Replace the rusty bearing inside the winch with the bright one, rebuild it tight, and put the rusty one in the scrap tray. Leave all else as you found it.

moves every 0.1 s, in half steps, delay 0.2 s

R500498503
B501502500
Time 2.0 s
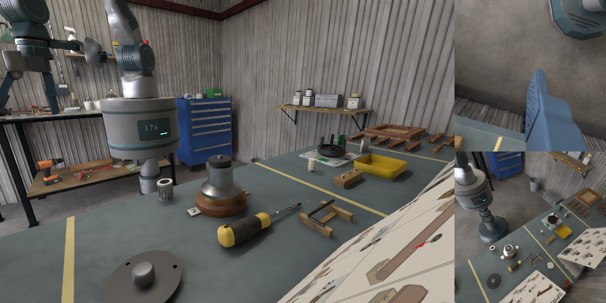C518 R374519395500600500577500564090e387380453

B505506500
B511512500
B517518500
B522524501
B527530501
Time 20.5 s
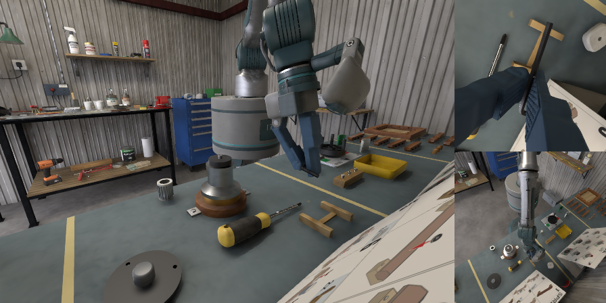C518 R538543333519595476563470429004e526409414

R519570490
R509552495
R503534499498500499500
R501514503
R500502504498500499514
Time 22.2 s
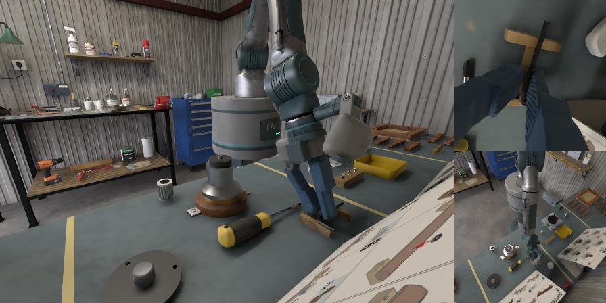C518 R543557330524591467554459426010e527420407

R422418525506500505500
R407432529515500511500
R396444536523500516500
R392458541530500520500
R393470542532500524500
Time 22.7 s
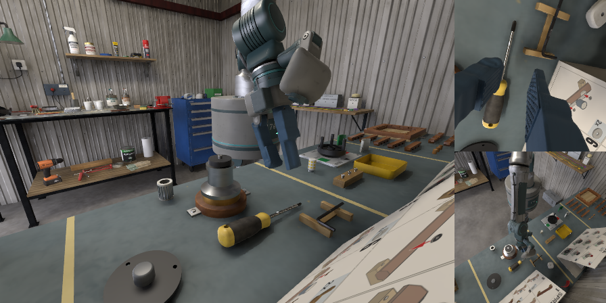C518 R525536337520594471555465424030e518404418

R398488536530502524500
R409504528527502521500
R445526519517500514500
R480538508
R499526504
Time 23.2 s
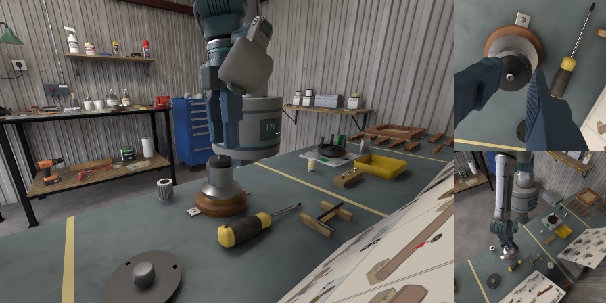C518 R498531346503600497558496419030e511404419

hold
hold
hold
R487496493
R479496488
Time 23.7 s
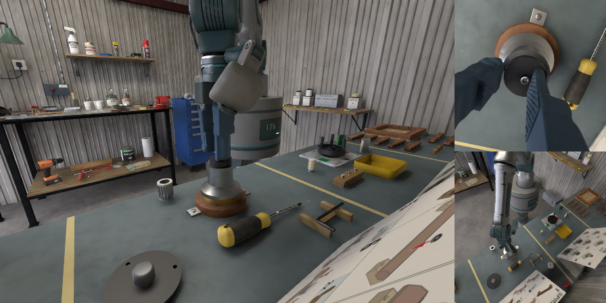C518 R495536347500600500558500419030e510408416

R481498496
R493498510
R510496520
R522496528
R530496534
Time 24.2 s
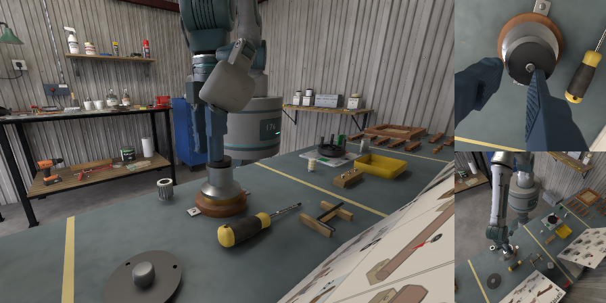C518 R492536345500600499558499419030e508409416

R530498531
R522500518
R507502500
R480500480
R455500470
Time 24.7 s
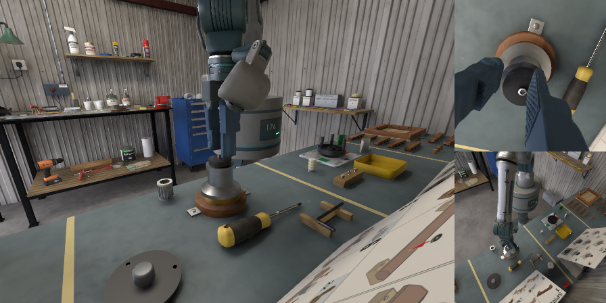C518 R498536349500600499558500419030e512405418

R460500484
R485498504
R510496520
R525496527
R530498534
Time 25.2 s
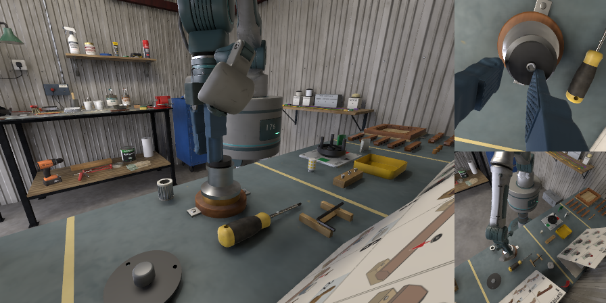C518 R492536345500600500558500419030e508409416

R528498532
R519498518
R506498502
R481498482
R461498469
